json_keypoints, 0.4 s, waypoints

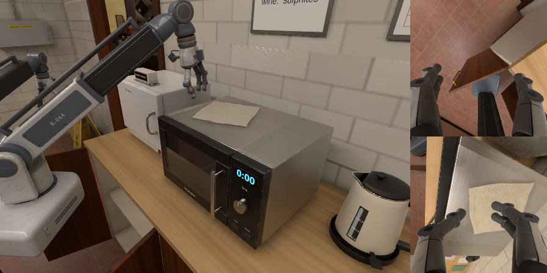R 294 -685 1295, 8 -17 -98, 92 -36 13, 45, tips 0 -32 145, 12 31 146, -12 31 146. L 683 170 1098, 0 0 -100, 0 -100 0, 126, tips 0 75 145, 12 -74 147, -12 -74 147. Camera -491 -765 1520, 89 6 -46, 6 -100 -1
{"right": {"points": [284.6, -665.0, 1412.9, 263.5, -673.2, 1290.6, 323.8, -696.8, 1299.2], "thumb": [0.0, -31.7, 145.2], "index": [11.5, 30.8, 146.5], "middle": [-11.5, 30.8, 146.5]}, "left": {"points": [683.3, 169.6, 1217.7, 683.2, 96.5, 1097.7, 683.1, 242.6, 1097.8], "thumb": [0.0, 75.2, 145.4], "index": [11.5, -74.1, 146.5], "middle": [-11.5, -74.1, 146.5]}}

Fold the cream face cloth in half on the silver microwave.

{"right": {"points": [300.2, -696.5, 1328.8, 271.5, -688.5, 1208.0, 332.9, -712.2, 1209.8], "thumb": [0.0, -32.0, 145.3], "index": [11.5, 31.1, 146.5], "middle": [-11.5, 31.1, 146.5]}, "left": {"points": [683.4, 169.5, 1217.7, 683.2, 96.4, 1097.7, 683.2, 242.5, 1097.7]}}
